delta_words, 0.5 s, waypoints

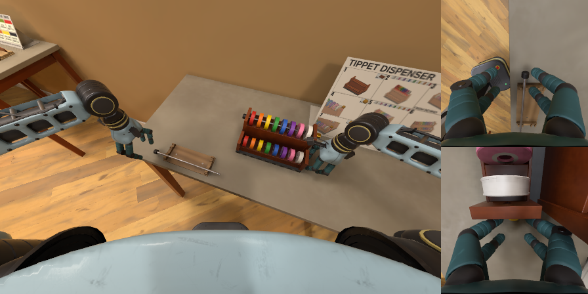R 360 517 244, -6 100 2, 35 0 94, 34, tips 19 -25 131, 19 25 131, -19 25 131, -19 -25 131. L -291 457 282, 0 100 0, 35 0 94, 52, tips 19 34 131, 19 -34 131, -19 -34 131, -19 34 131. Base. Head 0 58. Camera 544, 0 85 53, 100 0 0

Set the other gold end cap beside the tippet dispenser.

R left 4 down 5 near 1 tipaway 0 close 10t500502500i500495499m500495499r500504499 L right 0 tipaway 0 open 1t500500500i500500500m500501500r500500501 B500500500
